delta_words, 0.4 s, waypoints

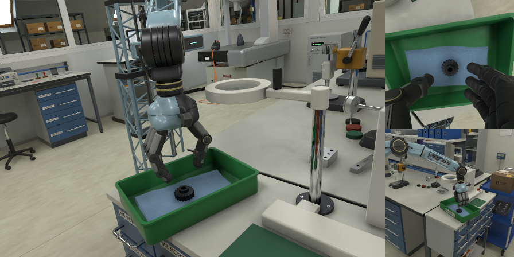R -65 309 596, 0 100 -1, -94 0 -33, 64, tips 0 -44 176, 30 42 178, 0 43 178, -30 43 178. Camera 407, -4 35 94, 99 11 0

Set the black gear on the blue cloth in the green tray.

R left 38 up 59 away 21 tipaway 0 close 1t500500500i500501500m500501500r500499500
